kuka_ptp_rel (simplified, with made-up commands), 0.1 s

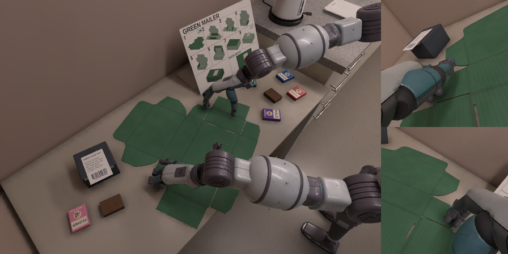R joints 72 -2 -87 60 45 -49 58, 729 314 829, -15 20 -97, 94 32 -8, 101, tips 21 -3 153, 30 119 154, 6 119 153. L joints 24 16 34 84 5 -62 1, 629 681 797, 7 5 -100, -80 -59 -9, 0, tips 83 -118 99, 33 -100 130, 7 -105 137. Torso joints 554. Base. Camera 352 897 1628, 40 -43 -81, -72 -69 0

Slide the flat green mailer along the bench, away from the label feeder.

R: PTP_REL {A1 0.03, A2 -0.03, A3 0.00, A4 -0.10, A5 0.06, A6 0.03, A7 -0.08}
R: GRIP(101.5)
L: PTP_REL {A1 0.06, A2 0.02, A3 -0.01, A4 -0.06, A5 0.01, A6 0.01, A7 0.00}
